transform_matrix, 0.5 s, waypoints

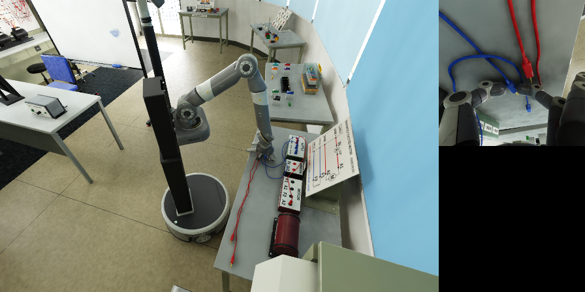R 518 -145 5, 23 24 -94, -57 82 7, 18, tips 0 -22 157, 30 124 158, 0 19 159, -30 124 157. Base. Camera -4 -1007 1062, 16 70 -70, 97 -25 -3
matrix: -0.788 -0.571 0.232 0.518 -0.522 0.818 0.239 -0.145 -0.326 0.067 -0.943 0.005; gripper: 0.018; thumb: 0.000 -0.022 0.157; index: 0.030 0.124 0.158; middle: 0.000 0.019 0.159; ring: -0.030 0.124 0.157
base: 0.000 0.000 0.000

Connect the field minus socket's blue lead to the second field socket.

matrix: -0.789 -0.570 0.229 0.517 -0.521 0.818 0.244 -0.144 -0.326 0.073 -0.942 0.002; gripper: 0.010; thumb: 0.000 -0.019 0.157; middle: 0.000 0.012 0.158; ring: -0.030 0.123 0.159
